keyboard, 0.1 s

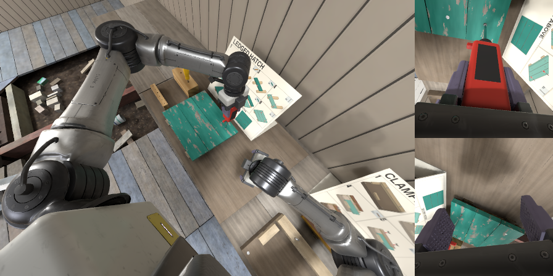R 164 517 97, 6 94 32, -44 31 -84, 94. L 95 465 311, 6 99 -9, 84 0 55, 42. Base. Head 41 68. Camera 709, 0 93 38, 100 0 0

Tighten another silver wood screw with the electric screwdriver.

L> f2 s1 x11
